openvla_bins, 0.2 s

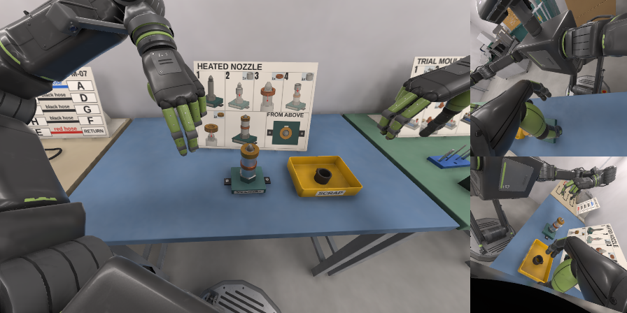R 363 -53 329, 0 73 68, -100 0 0, 63, tips 15 7 124, 24 86 125, 6 85 125, -10 40 66, -22 39 60. L -107 -40 304, 0 73 68, -53 -58 62, 66, tips 16 -6 125, 23 -87 126, 6 -87 126, -10 -40 66, -21 -39 60. Base. Head 22 43. Camera 1254, 0 -73 -68

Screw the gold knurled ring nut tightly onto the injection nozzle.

128 128 128 128 128 128 168 128 128 128 128 128 128 128 128 128 128 128 128 128 128 128 126 128 127 129 127 126 176 128 128 128 128 128 128 128 128 128 128 128 128 128 128 128 128 128 128 128 128
